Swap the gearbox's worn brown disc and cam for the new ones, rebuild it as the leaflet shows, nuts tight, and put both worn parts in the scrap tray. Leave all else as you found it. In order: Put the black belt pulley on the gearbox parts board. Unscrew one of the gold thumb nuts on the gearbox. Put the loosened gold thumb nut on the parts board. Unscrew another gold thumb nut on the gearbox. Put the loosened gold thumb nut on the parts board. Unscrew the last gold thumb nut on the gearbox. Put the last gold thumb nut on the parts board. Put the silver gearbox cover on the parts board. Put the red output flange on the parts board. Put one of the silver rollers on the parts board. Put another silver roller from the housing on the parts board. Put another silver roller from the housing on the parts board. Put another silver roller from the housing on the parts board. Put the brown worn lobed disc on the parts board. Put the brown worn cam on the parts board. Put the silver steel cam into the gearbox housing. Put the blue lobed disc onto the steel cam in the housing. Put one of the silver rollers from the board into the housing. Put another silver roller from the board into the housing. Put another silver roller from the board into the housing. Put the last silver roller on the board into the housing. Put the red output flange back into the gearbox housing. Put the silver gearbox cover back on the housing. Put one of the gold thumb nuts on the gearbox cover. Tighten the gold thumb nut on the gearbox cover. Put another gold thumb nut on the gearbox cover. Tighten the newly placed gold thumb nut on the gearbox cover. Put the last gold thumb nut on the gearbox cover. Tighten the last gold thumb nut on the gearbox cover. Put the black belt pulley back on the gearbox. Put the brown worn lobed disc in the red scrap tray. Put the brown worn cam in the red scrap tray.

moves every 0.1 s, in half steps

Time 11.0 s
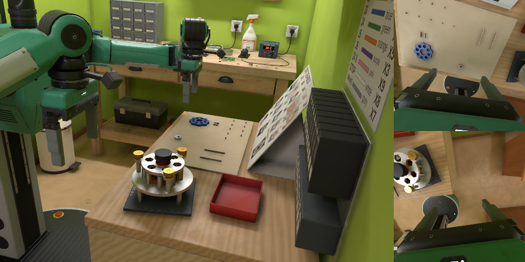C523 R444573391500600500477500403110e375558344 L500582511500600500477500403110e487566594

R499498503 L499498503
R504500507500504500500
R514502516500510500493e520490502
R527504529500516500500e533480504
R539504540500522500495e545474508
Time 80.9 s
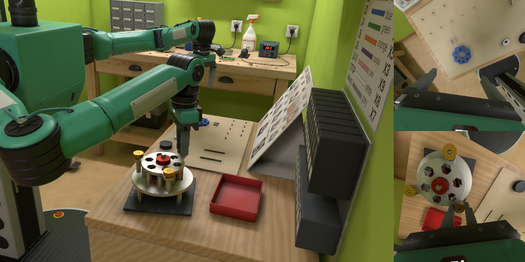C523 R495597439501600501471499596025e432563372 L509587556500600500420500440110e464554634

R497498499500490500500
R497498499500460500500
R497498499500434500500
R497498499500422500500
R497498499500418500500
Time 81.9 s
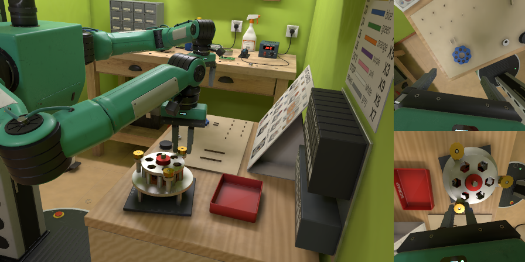C523 R495597439500600502400500504025e433562372 L509587556500600500420500440110e464554634

R497498499500418500500
R497498499500418500500
R497498499500420500500
R497498499500420500500
R497498499500418500500
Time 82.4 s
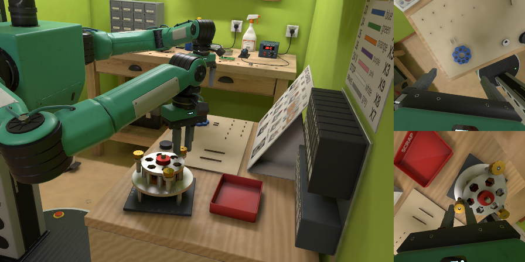C523 R495597439499600501424500435025e433562373 L509587556500600500420500440110e464554634

R497498499500418500500
R497498499500418500500
R497498499500418500500
R497498499499418498500
R497498499499418498500
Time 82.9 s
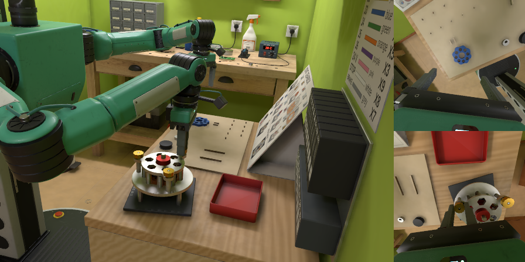C523 R495597439499600500489500401025e433562373 L509587556500600500420500440110e464554634

R497498499500418500500
R497498499500428500500
R497498499500458500500
hold
hold
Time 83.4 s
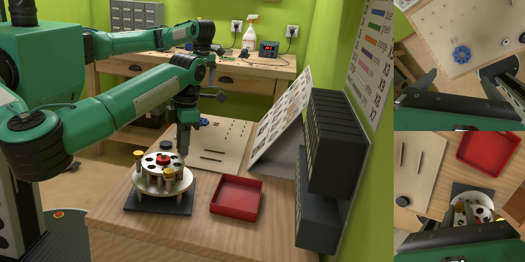C523 R495597439499600500529500404025e433561373 L509587556500600500420500440110e464554634

hold
hold
Re500492500
R497496499
R497498499
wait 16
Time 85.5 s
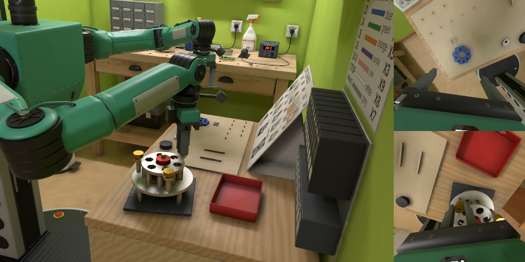C523 R495597439499600499529500404025e433560373 L509587556500600500420500440110e464553634

R497498499500500500514
hold
hold
hold
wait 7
R498498501500506500500
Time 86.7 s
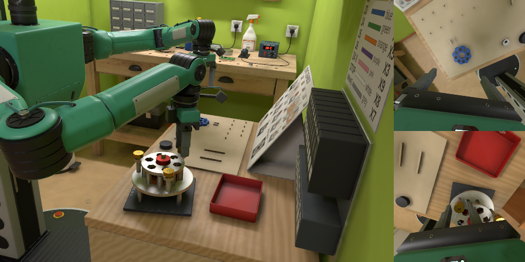C523 R495597439499600499529500404039e433560373 L509587556500600500420500440110e464553634

R498498501500528500500
R497498499500550500500
R497500499500562500500
R497500499500564500500
R498498501500564500500
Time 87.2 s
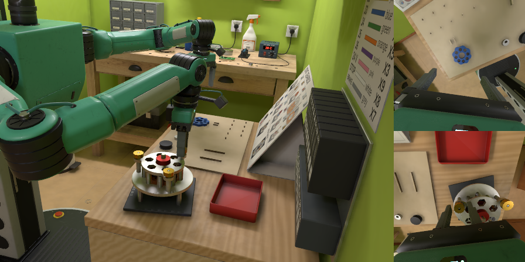C523 R495597439498600500481500402039e433561373 L509587556500600500420500440110e464553634

R498498501500562500500
R498498501502562499500
R497498499502564499500
R497498499500564500500
R497498499500562500500
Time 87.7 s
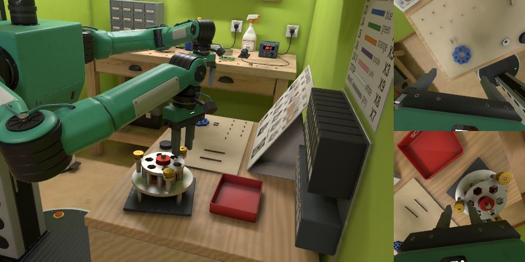C523 R495597439499600501434500425039e433561373 L509587556500600500420500440110e464553634

R498498501500562500500
R497500499500564500500
R497500499500564500500
R497498499500562500500
R498498501500562500500
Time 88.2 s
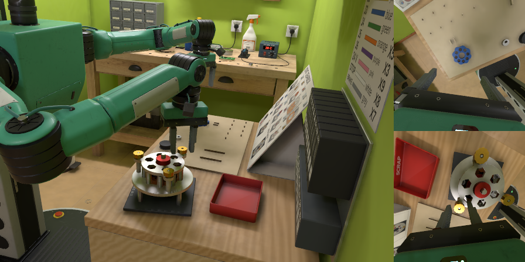C523 R495597439499600502402500478039e433562372 L509587556500600500420500440110e464553634

R498498501500564500500
R497498499500564500500
R497498499500562500500
R497498499500562500500
R498498501500564500500
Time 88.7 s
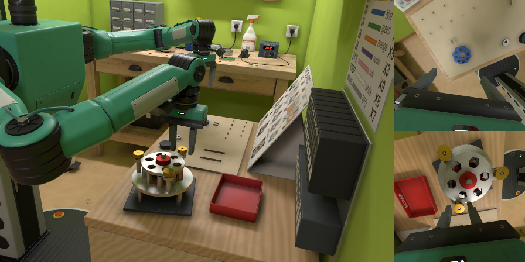C523 R495597439500600502407499535039e432562372 L509587556500600500420500440110e464553634

R498498501500564500500
R498498501500562500500
R497498499499562498500
R499498498499564498500
R499498498500564500500
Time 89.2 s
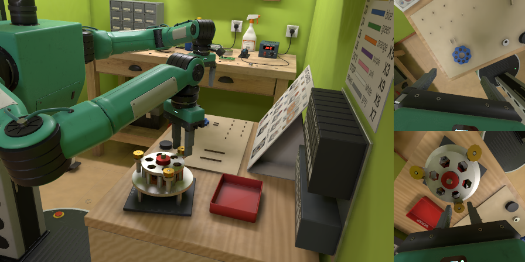C523 R495596439501600501442500581039e432563372 L509587556500600500420500440110e464553634

R497500499501564502500
R497500499500556500500
R498498501500534500500
hold
hold
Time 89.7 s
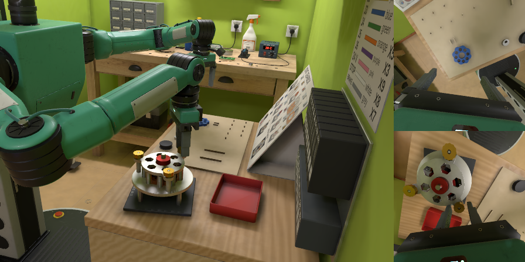C523 R495596439501600501471499596039e433563373 L509587556500600500420500440110e464553634

hold
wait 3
R497500499500500500494
hold
R497498499500500500494
hold
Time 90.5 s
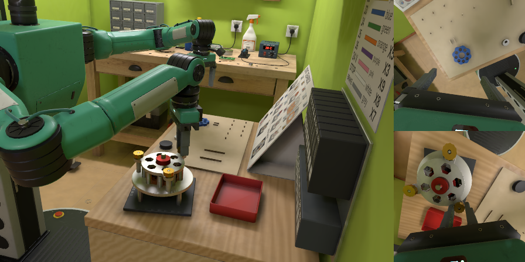C523 R495597439501600501471499596027e433564373 L509587556500600500420500440110e464553634

R497498499499500498494
hold
hold
hold
R497498499500500500494
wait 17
R497498499500492500500
R497498499500464500500
